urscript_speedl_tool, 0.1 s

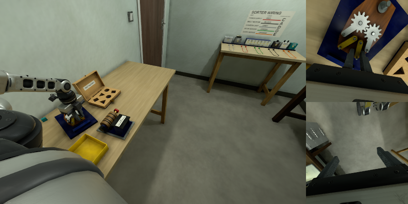R 392 72 -35, 0 100 0, -82 0 57, 110. L -412 504 441, 0 100 0, 30 0 95, 18. Base. Head 34 42. Camera 538, 0 66 75, 100 0 0

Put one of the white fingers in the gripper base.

speedl(in_tool([0.000, 0.000, 0.000, 0.00, 0.00, 0.00]), a=5) # right
rq_move(0) # right
speedl(in_tool([-0.004, 0.000, -0.079, 0.00, 0.01, -0.13]), a=5) # left
rq_move(193) # left
set_base([0.000, 0.000, 0.00])
set_head([0.00, 0.00])
